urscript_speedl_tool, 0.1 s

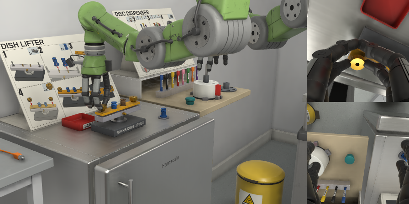R 216 250 1422, 0 100 0, -53 0 -85, 126, tips 18 -74 147, 18 74 147, -18 74 147, -18 -74 147. L -168 326 1156, 0 100 0, 25 0 97, 0, tips 18 5 146, 18 -5 147, -18 -18 146, -18 17 146. Base. Camera 422, 0 27 96, 100 -1 0

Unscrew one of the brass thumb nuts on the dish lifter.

speedl(in_tool([0.000, 0.000, 0.000, 0.00, 0.00, 0.00]), a=5) # right
rq_move(0) # right
set_thumb([0.000, 0.000, 0.000]) # right
set_index([0.000, 0.000, 0.000]) # right
set_middle([0.000, 0.000, 0.000]) # right
set_ring([0.000, 0.000, 0.000]) # right
speedl(in_tool([-0.001, -0.030, -0.006, -0.01, 0.00, -1.69]), a=5) # left
rq_move(255) # left
set_thumb([0.000, 0.000, 0.000]) # left
set_index([0.000, 0.000, 0.000]) # left
set_middle([0.000, 0.000, 0.000]) # left
set_ring([0.000, 0.000, 0.000]) # left
set_base([0.000, 0.000, 0.00])
